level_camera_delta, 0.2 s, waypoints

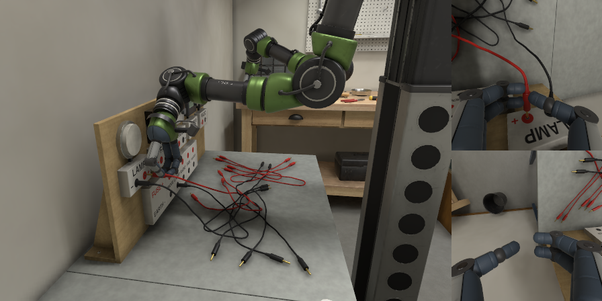R 89 198 1341, -20 98 4, -19 0 -98, 19, tips 0 -19 129, 12 18 131, -12 18 131. L -151 288 644, -3 96 -26, -29 -26 -92, 4, tips 0 11 126, 12 -10 129, -12 -10 129. Base. Camera 1252, -1 33 95, 100 2 0

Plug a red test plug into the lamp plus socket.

R500500500500500500501t500500500i500500500m500500500 L495503500500500500496t500494497i500506497m500506497
